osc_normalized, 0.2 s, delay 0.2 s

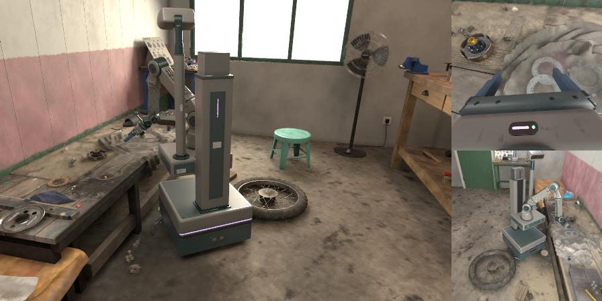R 459 352 77, 27 73 -62, 94 -34 0, 110. Base. Camera -1602 586 750, 85 -39 -35, -40 -91 3

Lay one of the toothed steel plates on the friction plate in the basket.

[0.031, -0.092, -0.033, 0.002, 0.000, -0.063, -1.00, 0.000, 0.000, 0.000]
